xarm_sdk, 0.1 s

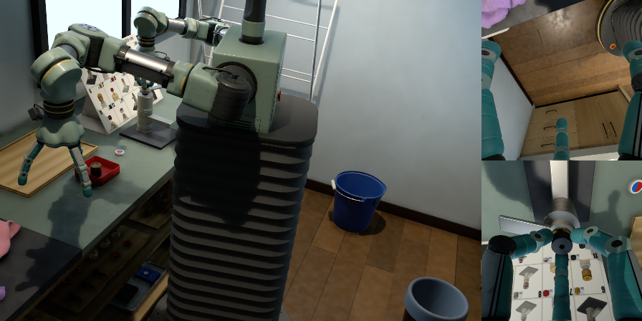R 432 -373 1005, 0 0 -100, 77 64 0, 25, tips 0 -20 146, 18 10 146, -18 10 146. L 348 492 1138, 0 0 -100, 0 -100 0, 142, tips 0 82 147, 71 -41 147, -71 -41 147. Base. Camera -110 1422 1786, 7 -86 -50, -98 -15 11
right.set_servo_cartesian([431.6, -372.5, 1004.7, 179.8, -0.2, 129.4])
right.set_gripper_position(151)
right.move_thumb(0.0, -20.3, 145.8)
right.move_index(17.9, 10.4, 146.2)
right.move_middle(-18.1, 10.4, 146.2)
left.set_servo_cartesian([348.3, 492.1, 1137.6, -180.0, 0.1, 0.0])
left.set_gripper_position(850)
left.move_thumb(0.0, 82.0, 146.6)
left.move_index(71.1, -41.0, 146.5)
left.move_middle(-71.1, -41.0, 146.5)
base.move(0.0, 0.0, 0.0)

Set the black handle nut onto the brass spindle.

right.set_servo_cartesian([431.0, -372.6, 1005.0, 179.9, 0.2, 165.3])
right.set_gripper_position(231)
right.move_thumb(0.0, -27.8, 145.9)
right.move_index(23.5, 14.0, 146.3)
right.move_middle(-23.9, 14.3, 146.2)
left.set_servo_cartesian([347.7, 492.3, 1137.6, -180.0, 0.2, 0.0])
